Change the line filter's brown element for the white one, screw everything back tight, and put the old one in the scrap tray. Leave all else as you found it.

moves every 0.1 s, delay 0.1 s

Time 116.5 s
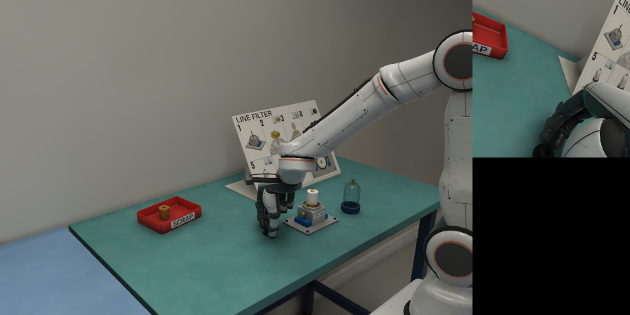C520 R526654528499600503480497598028t522541677i534590678m509590678r486557594l470555584e605528446

Rt500510497i499497499m500497498r500501497l501500498
Rt501517495i498494498m499494497r500500496l501501496
R501500501t501519494i499491497m499490496r500500496
R501493500501499500500r500500496l501501496
R502485500500497500500i499491497m500489496r500500496l501501497
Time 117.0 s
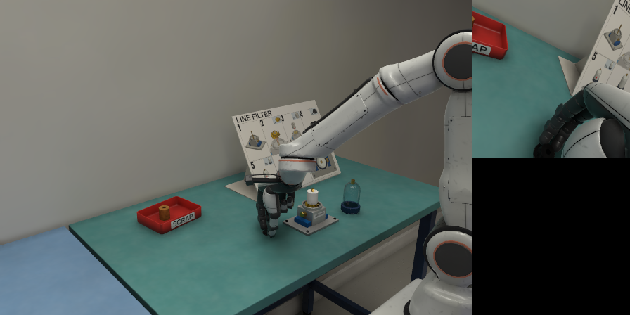C520 R526654528499600504480496598019t521547676i533586678m509588678r486557590l470556581e605528446

R501478500500490500500t502516495m500488495r500501496l501501497
R501475500500484500500r500501496l500501497
R501476500500482500500
R501477501500483500500r499501496l500501497
R501480501500485500500
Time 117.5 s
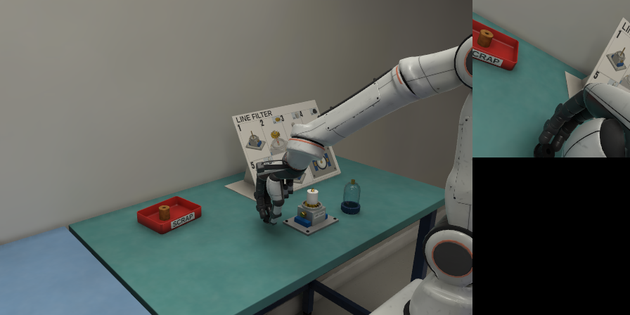C520 R527644528499600504460496592018t521548676i534586678m509589678r486558584l470558576e613528440

R501481500500487501500r499501497l500501497
R501483500499488501500
R501484501499488500500m499491496r500502498l500501498
R501485501500488500500
R502485501500488500500
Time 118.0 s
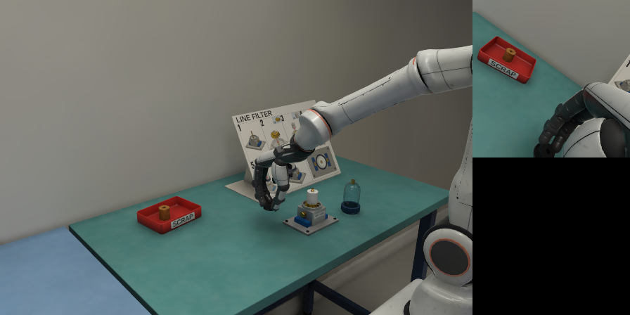C520 R527634529498600504438496579017t522547676i534585677m509586677r486559580l469559573e617528435

R504486501500487500500
R504486501499486500500
R505485503499485500500
R507485504499483500500
R510486505500481500500
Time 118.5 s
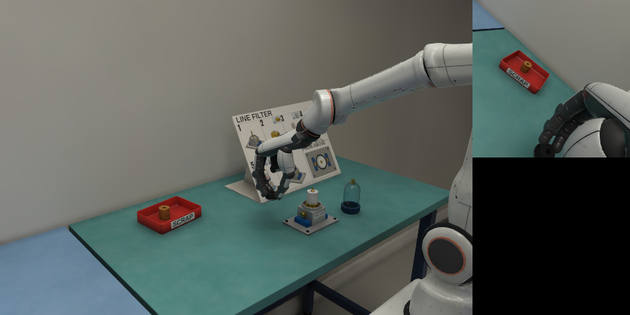C520 R529626530498600503421496561017t522547676i534585677m508586677r486560580l469560572e618528434

R512487506500480500500
R515489508499478500500
R519490511499476500500
R525493514499473500500
R530497515499472499500
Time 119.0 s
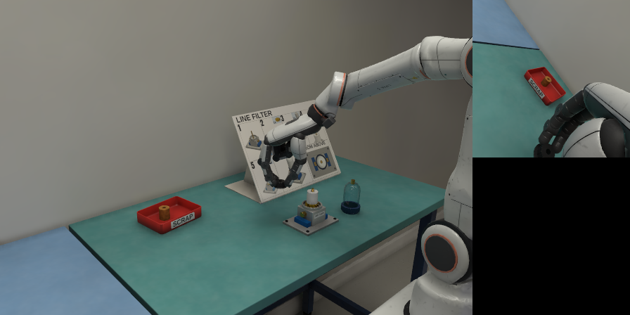C520 R535620533496600503403496525017t522547676i534585677m508586677r486560580l469560572e614528439

R534501518498471499500
R536502520498469499500t500516495i498491497r499501499
R536505519498468498500
R534509517498469498500
R523515512498475498500
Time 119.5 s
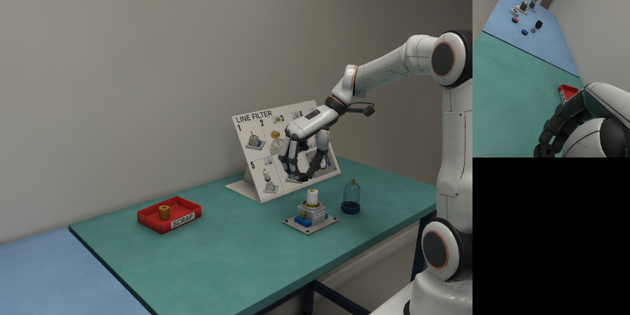C520 R552619543495600502405495470017t521547676i534585677m508586677r485561579l469560572e609530460

R512518506498482497500
R505513500499490497500
hold
hold
hold
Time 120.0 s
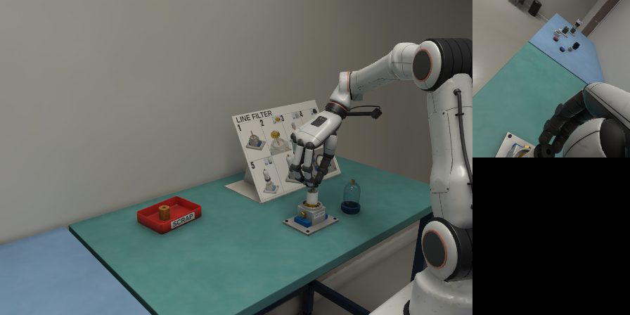C520 R559625546496600499417496444017t521547676i534585677m508586677r485561579l469560572e607534472

hold
hold
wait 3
R501502498
R501504498
R501505498
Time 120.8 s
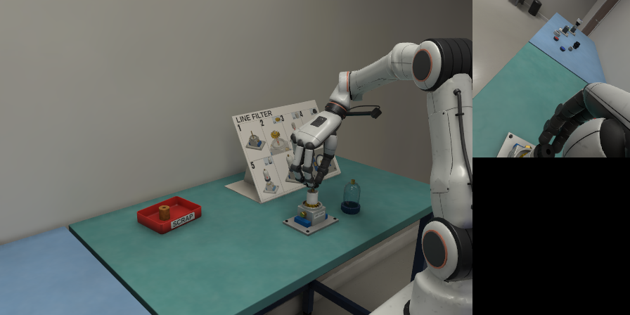C520 R559626546497600499417497444017t521547676i534585677m508586677r485561579l469560572e607534472

R501505499
R501504499
R501503500
R500502499
hold
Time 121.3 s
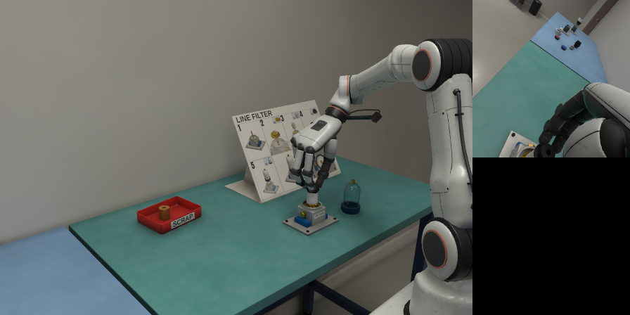C520 R559628546497600499417497444017t521547676i534585677m508585676r485561579l469560572e607534473

Rr500501500
Rm501493498
R500501499500501500500
R500501499500508500500
R500501499500517500500
R500501498500531500500
R500501498500543500500
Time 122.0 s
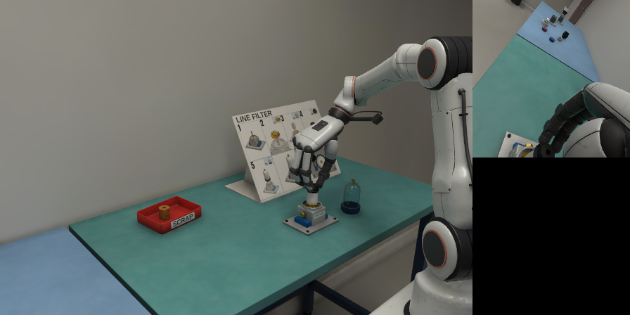C520 R559628546497600499408496460017t521546676i534584677m509585676r486561579l469560572e608533470

R501501498500547500500
R501501498501546500500
R500502498501542500500
R500501498501538500500
R500502498501533500500
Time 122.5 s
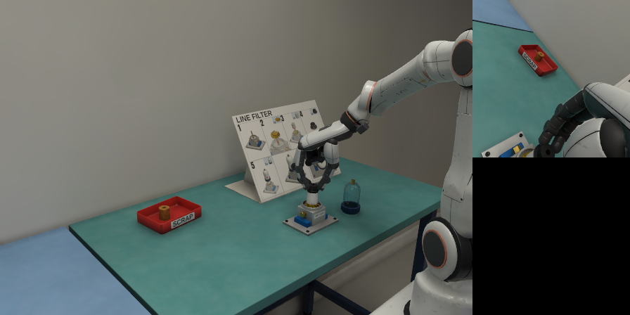C520 R559628545497600501408497540017t521546676i534584677m509585676r486561579l469560572e613528445

R500502498501529500500
R500502498501525499500
R500502499501522499500
R501502499501519500500
R501502499500517500500
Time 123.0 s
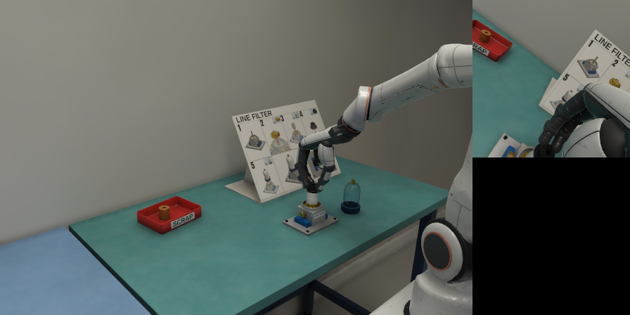C520 R559628545497600503438496578017t520546676i534584677m509585676r486561579l469560572e617528430

R500502499500516499500
R500502499500515499500
R500502499500515500500t503517495m499493498
R500502499500515500500
R500502499499516499500
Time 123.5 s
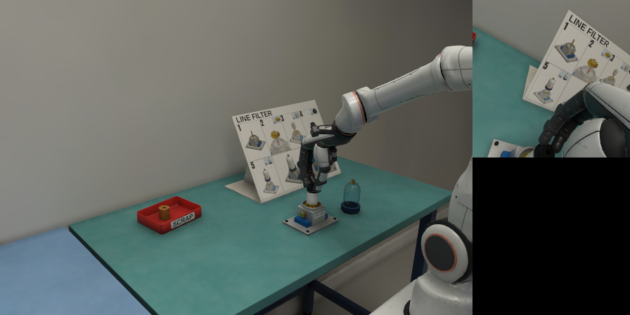C520 R559628545498600504463495593017t521547676i534585677m509585677r486561579l469560572e619529427

R500502499499518499500
R500502499499521499500
R500502499500524500500
R500502500500531500500
R500502500499536499500
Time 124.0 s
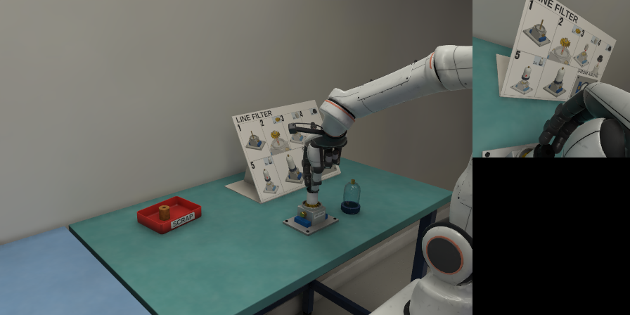C520 R559628545499600505502495600017t521547676i534585677m508585677r486561579l469560572e620528429

R500502500499541499500
R500502501499544499500
R500502501499548499500
R500502501498551499500
R500502501498553500500
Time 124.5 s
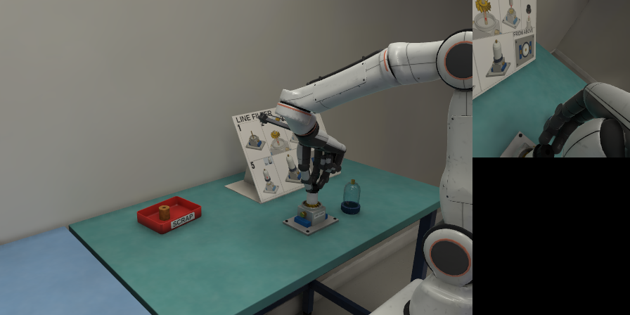C520 R558628545502600504574496567017t522547676i534585677m508584677r486561579l469560572e607528446

R501501501498555500500
R501501501498556500500
R501502501498557500500
R501502501498557500500
R502501501499556501500
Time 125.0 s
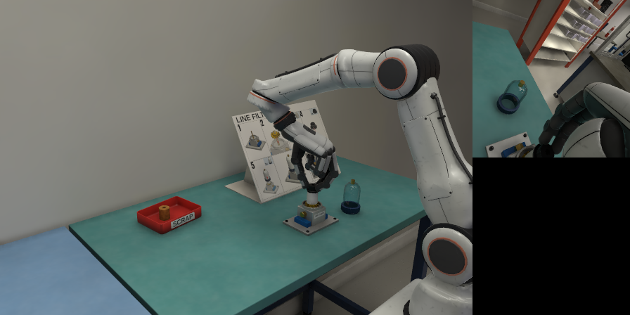C520 R558628546503600501596497471017t522547676i534585677m508584677r486561579l469560572e588537470

R502501501499557501500
R502501500499556501500
R502501500499554501500t501517495i498490497m500495498
R502501500499548501500
R502501499499544502500
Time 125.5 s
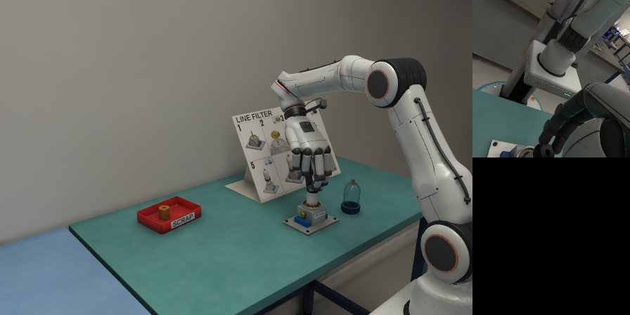C520 R559628546502600498525497403017t521547676i534585677m508584676r486561579l469560572e589546487

R502501499500539502500
R502501499501528502500
R501501499500515502500
hold
hold
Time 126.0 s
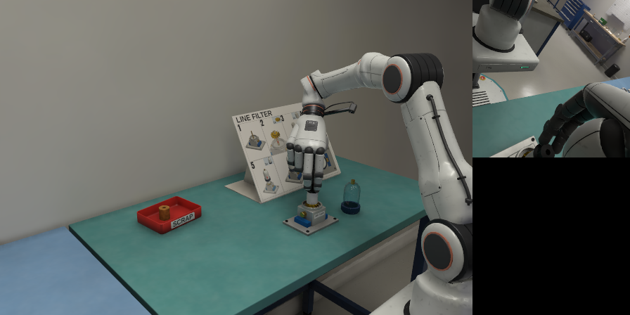C520 R559628546499600497475497403017t520547676i534585677m508585676r486561579l469560572e597543486

R500501499501498500500t502514496i498492497m500496498
R500501499501496500500t501505499i499497499m500498500
R501501499500495500500t500499500i500501500m500501500
R501501499500493500500i500501500
R500501499500481500500t499498500i500502500m500502500
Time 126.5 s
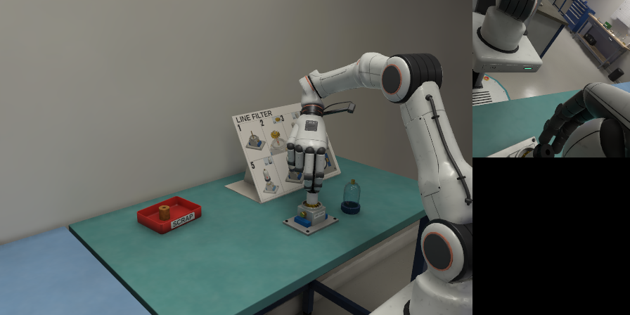C520 R559628546499600497480497402019t521545676i534586677m508585677r486561579l469560572e597543486

R500500499500467499500t500498500i500502500m500503500
R500500499501458499500t500495500i500505500m500506501r500499501l500499501
R499501499501453499500t500493500i500508500m501510501r500498506l501498505
R499500498500448498500m501511501r500498505l501496506
R499500498500444498500t501497500m501507501r500498509l501497507
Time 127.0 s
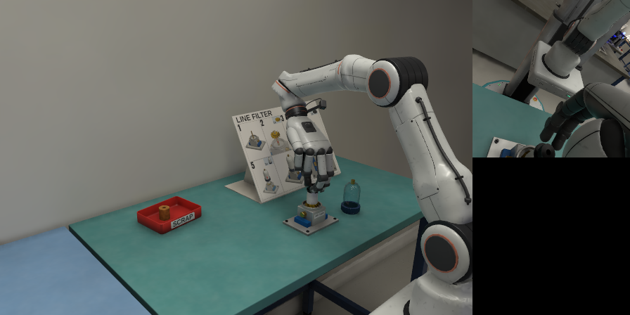C520 R559629546500600498548498412033t520539676i534593677m509594677r486559583l469558575e589545486

R500499498501443498500i500502501m500501501r500500505l500500505
R501499498501442498500r500500505l500500504
R501498498501442498500r500500503
R500498499501443499500r500500503l501500502
R500498498501444500500r500499502l501500502
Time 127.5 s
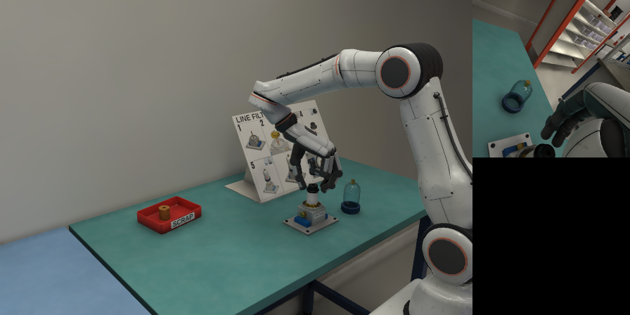C520 R559629546503600500600497500038t521537676i534596678m509597678r486558591l469556582e588537469

R501498498502444500500r500499502
R501498498502447500500
R502498498502449500500l501499501
R502498499502451500500
R502498499501451501500
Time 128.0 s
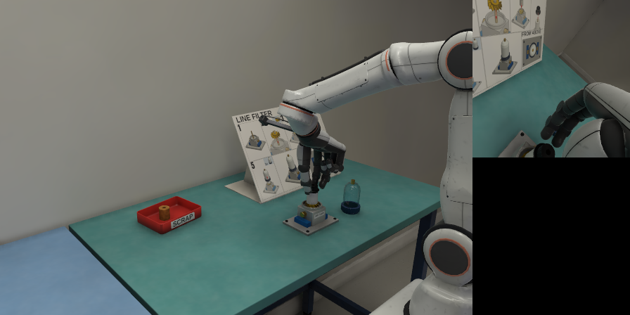C520 R559629545502600502554497584038t521537676i534596678m509597678r486557593l470556584e608528445

R501498499501456501500
R501498499502464501500
R501498499502470501500
R501498500501476502500
R501498500501480502500
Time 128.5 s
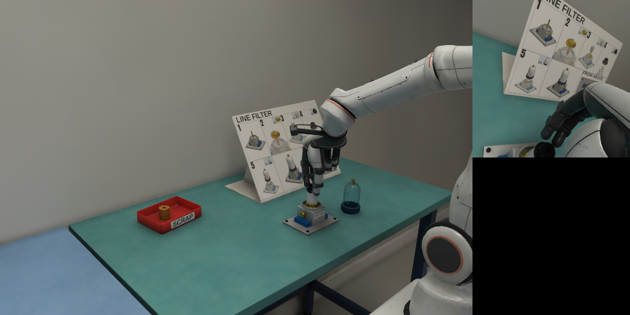C520 R559628545500600503486497599038t521537676i534596678m509597678r486557593l470555585e620528430

R501499501501482501500
R501499501501483501500
R501499501500484501500
R501499500500485501500
R501499500500484501500
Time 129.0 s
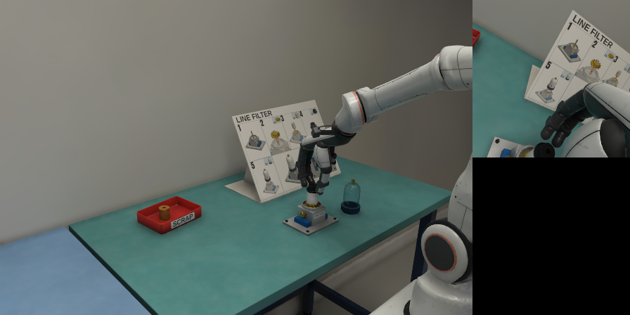C520 R559628545499600504455496589038t521537676i534596678m509597678r486557593l470555585e619529427

R501499501500484501500
R500499501500483501500
R500499500500481500500
R500499500500478500500
R500499501500475501500
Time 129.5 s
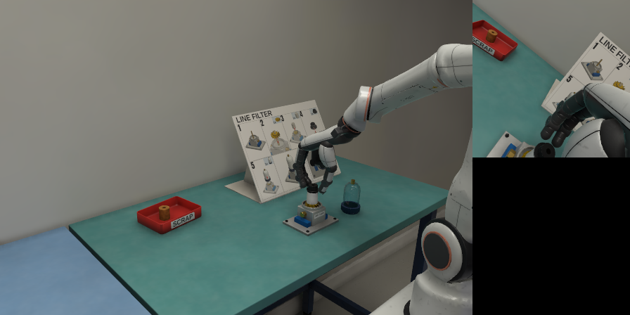C520 R559628545499600503429497570038t521537676i534596678m509597678r486557593l470555585e616528431

R501500502500472501500
R501499502500468501500
R500500501499464500500
R500500501499459500500
R500500501498454500500
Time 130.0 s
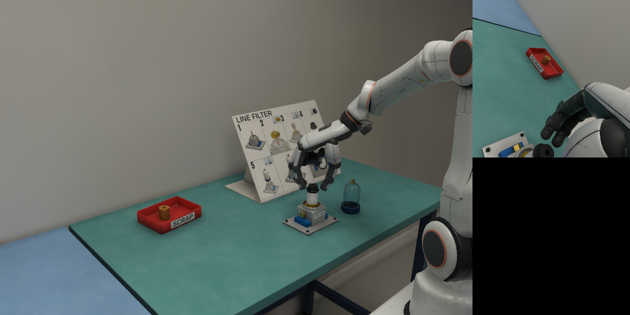C520 R559628546497600503402497517038t521537676i534596678m509597678r486557593l470555585e612528446

R500500501498453500500
R500501501498458499500
R500500500498465499500
R500500499498481499500
hold
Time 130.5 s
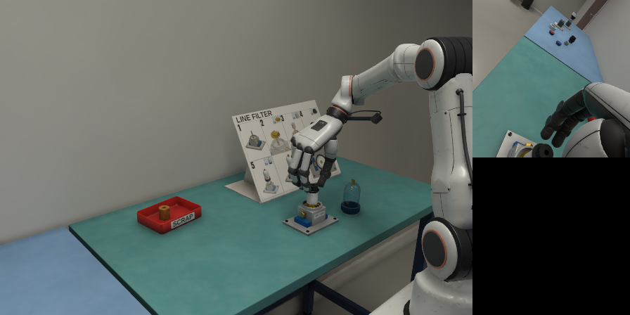C520 R559628546496600500416497446038t521537676i534596678m509597678r486557593l470555585e607533471

hold
hold
Rt500502501i500495500m500496500
R501499500500502500500t500508501i500490500m500490500
R501499500500503500500t500511500i500488499m500488499
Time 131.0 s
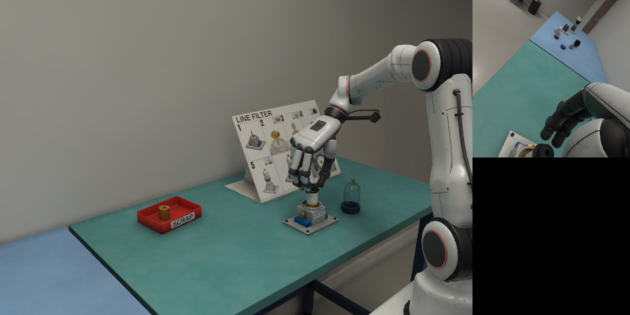C520 R559628546497600499417497445035t521538677i534594678m509594678r486557593l470555585e607534473

R501499499500504500500t500506500i500493500m500494500
R500499499500508500500t500505500i500496500m500496500
R501500499500515500500t501509497i499496498m500496498r500500499l500500499
R501500499500529500500t502518494i498492497m500492496r500500496l500500496
R501500498500542500500t503522492i498490496m499490495l501500496
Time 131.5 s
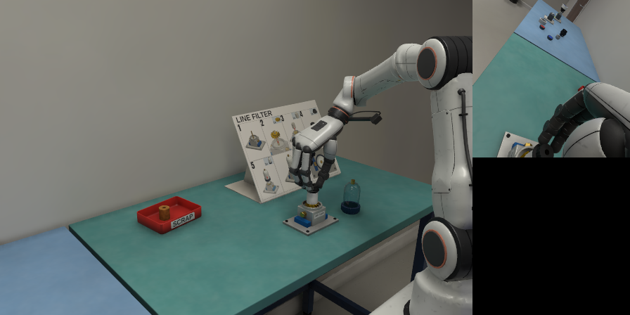C520 R559628546497600499408497462019t521545677i534585678m509587678r486557593l470555584e608533469

R501499498501546501500t503522493m499489495r500500496l501501496
R501499498502545501500t504523493i498489497m499488495r500500496l501501496
R501499498502542500500t504523492r500500496
R501499498502538500500i497489496r500501496l501501497
R500499498502532500500r500501496l500501497
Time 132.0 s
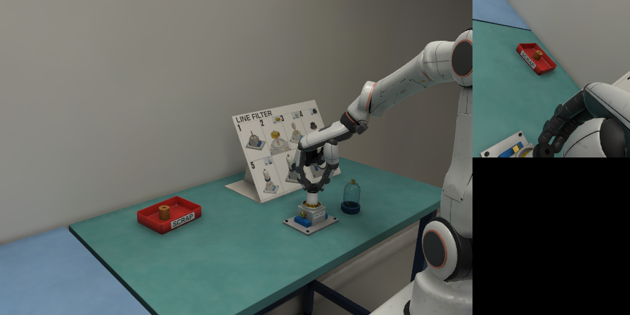C520 R559628546497600501409497541018t520547676i534585678m508587678r486557586l470556578e613528445

R500499498501528500500
R500499499501524499500r499501496l500501497
R500499499501522499500
R500499499501519499500
R500499499500517500500t504522493m500487494r500502498l500501499
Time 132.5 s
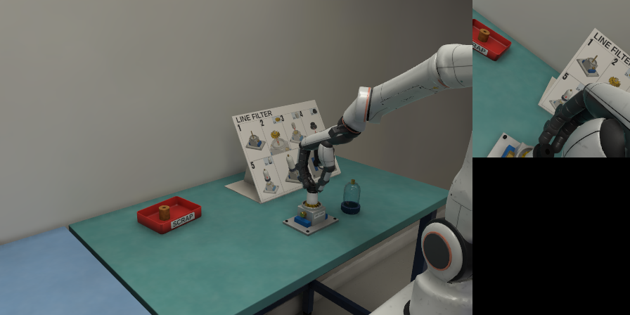C520 R559628546498600503439496579018t520547676i534585678m508587678r486558581l469558573e617528430

R500499499500515500500
R500499499500515499500
R500499499500515499500
R500499499500515499500
R500499499500516499500
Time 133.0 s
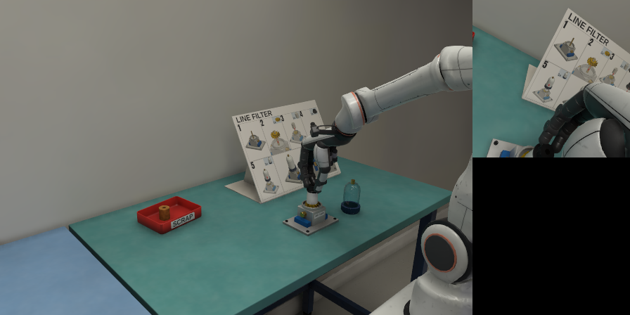C520 R559628545498600504464496593018t521547676i534585678m508587678r486560580l469559573e619529427

R500500499500518499500
R500500499499521500500
R500500499499524500500
R500500500499530499500
R500499500499536499500
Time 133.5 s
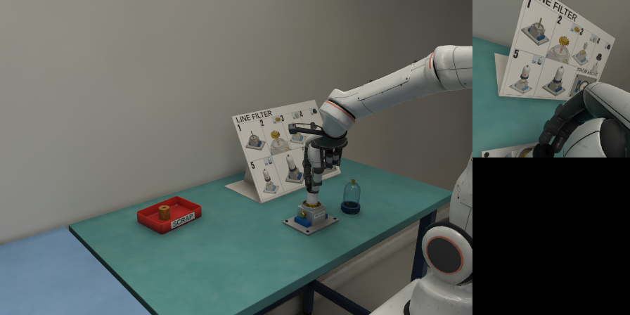C520 R559628545499600504503496600018t521547676i534585678m508587678r486560580l469559573e620528430

R500499500499542499500
R500499500499546499500
R499499500498549499500
R500499501498551499500
R500499501498552499500
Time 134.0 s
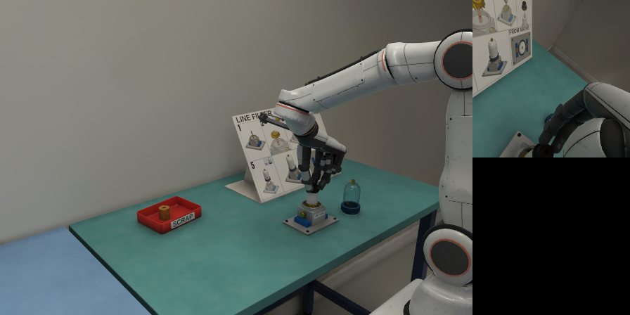C520 R559628545502600504576496565018t521546676i534585678m508586678r486560580l469559573e607528447

R500499501498555500500
R500499501498555500500
R501500501498556501500
R501500501498556501500
R501499501499556501500
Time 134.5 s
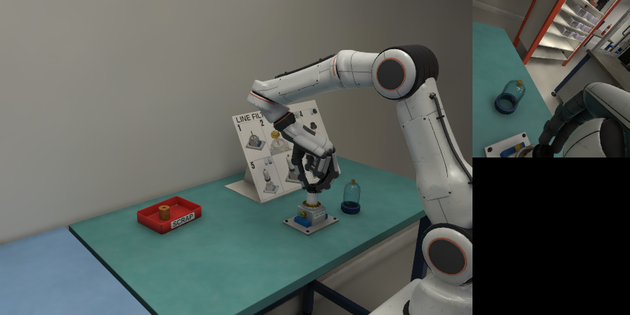C520 R559628545503600501595497468018t521546676i534584678m508586678r486560580l469559573e587538471

R501499501499556501500
R501500501499555502500
R501499501499553502500
R502499500500548502500
R502499500500543502500
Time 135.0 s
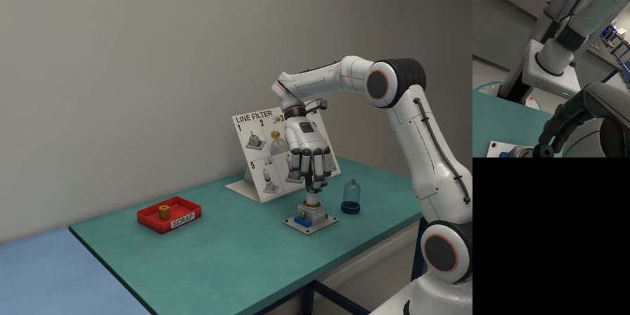C520 R559629546503600497523497403018t520546676i534584678m508586678r486560580l469559573e589546487

R502499500500538502500
R501499500500527502500
R501499499501513502500
hold
hold
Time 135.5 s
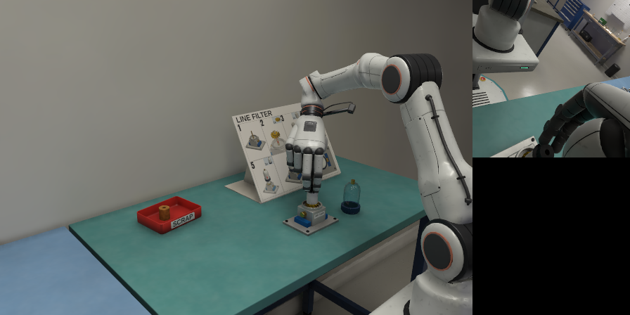C520 R559629546500600497475497403018t520546676i534584677m508586678r486560580l469559573e597543487

R501499499500498501500t504517495i499492498m500490496r500501499
R501499499500496501500t501506498i499497499m500497498r500501500
R501499499501495500500t500499500i500501500m500501500r500499500
R501499499501493500500t499499500m500502500r500499500
R500499499500481500500t500498500i500502500m500502500
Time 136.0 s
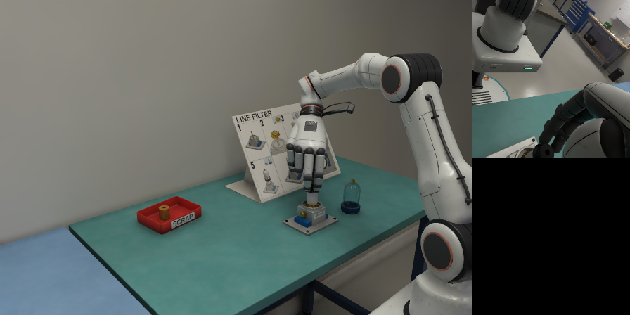C520 R559629546499600498480497402021t520545676i534586678m508587678r486560580l469559573e596543486

R500500499500468500500t500498500i500502500m500503500
R499500499500460499500t500495500i500506500m500506500r500500502l500499502
R499500498500454499500t501493500i500508500m500507500r500497504l501497504
R499500498501449499500t501495500m501506500r500498508l501497507
R500499498501445498500i500504500l501499505
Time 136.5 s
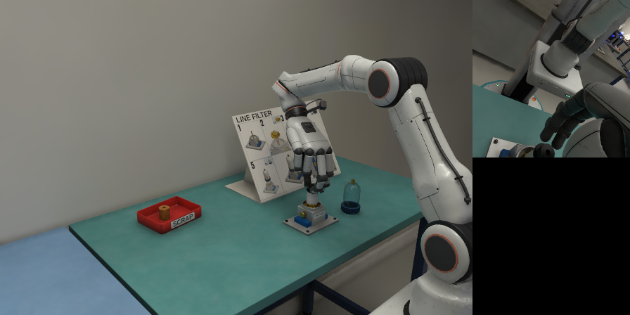C520 R559629546500600498546498411035t521538676i534593678m508594678r486558583l469557575e589545486

R500499498501443498500r500500504l500500503
R500499498500442498500r500500503l500500502
R501498498501442498500r500500503l500500502
R501498499501443499500r500500503l501500502
R501498498501443499500r500500503l501500502
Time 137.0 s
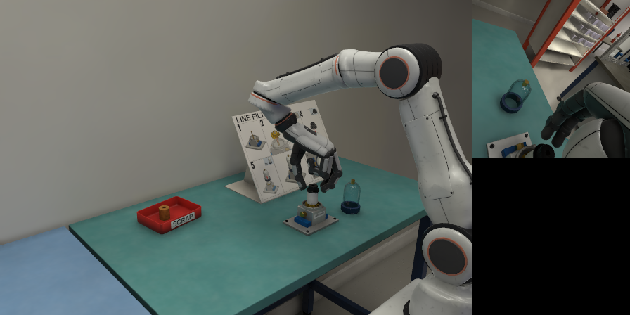C520 R559629546503600500600497498038t521537676i534596678m509596678r486557590l469556581e588537469

R501498498501445500500r500500503l501500503
R501499498501447500500
R501499499502449501500l500500502
R501499499502450501500
R502498499501452501500
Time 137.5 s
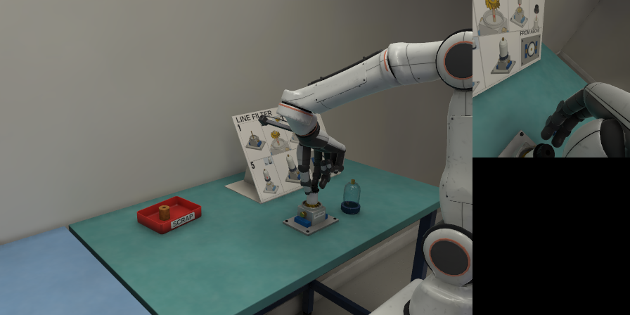C520 R559629546502600502556497583038t521537676i534596678m509596678r486557594l470556585e607528446

R501498499501456501500
R501498499501463502500
R501498499502469502500
R501498500502475502500
R501498500501479501500
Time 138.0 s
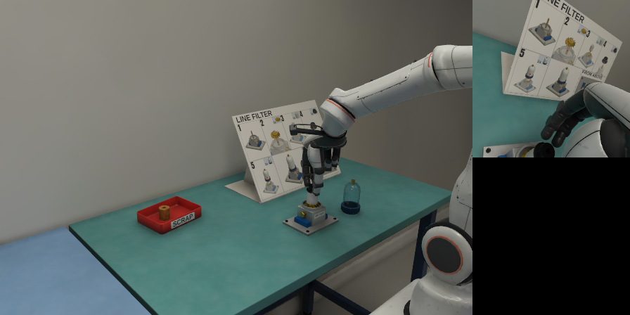C520 R559629545500600503487497599038t521537676i534596678m509596678r486557594l470556585e620528430

R501499501500482501500
R501499501501484501500
R501499501501484502500
R501499500500485501500
R501499501500485501500
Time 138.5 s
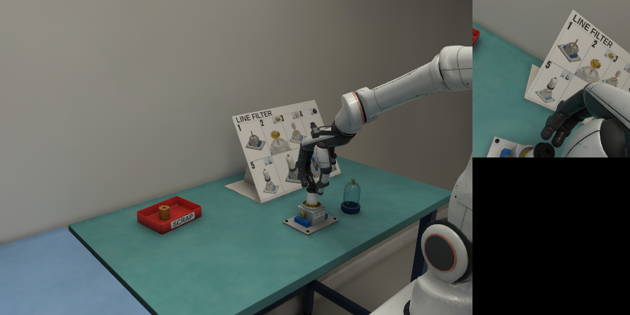C520 R559629545499600504456496590038t521537676i534596678m509596678r486557594l470556585e619529427

R500499501500484501500
R500499501500483501500
R500499500500482501500
R501500500499479501500
R501499501499476501500
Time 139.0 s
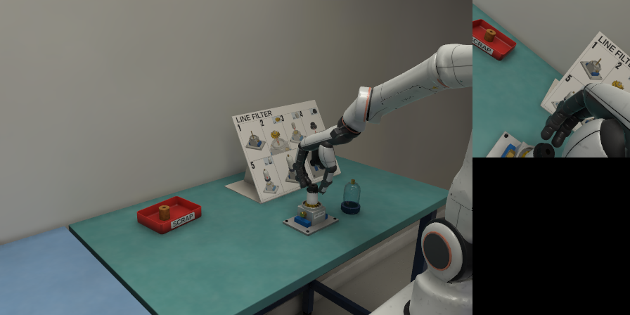C520 R559628545498600504429496571038t521537676i534596678m509596678r486557594l470556585e616528431

R500499501500472501500
R500499501500469501500
R500500501499464500500
R500501501498459500500
R500501501498455500500
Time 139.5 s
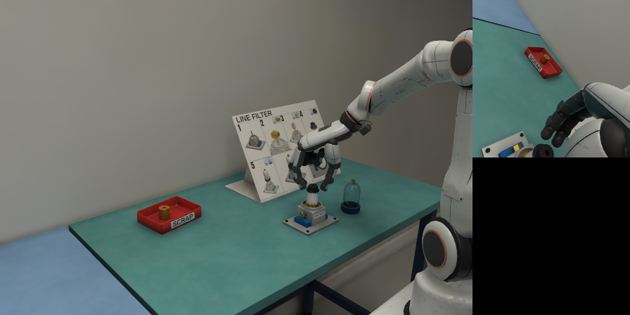C520 R559628546497600503402497518038t521537676i534596678m509596678r486557594l470556585e613528445

R500500501498453500500
R500500501498457499500
R500501500498465499500
R500501499498480499500
R501500500498494499500
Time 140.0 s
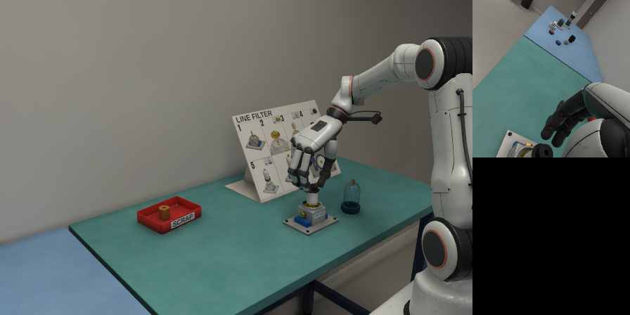C520 R559628546496600501416497446038t521537676i534596678m509596678r486557594l470556585e607533470

hold
hold
Rt500502500i500498500m500497500
R501500498500502500500t500508500i500492500m500492500
R501500498500503500500t500511500i500489500m500488500
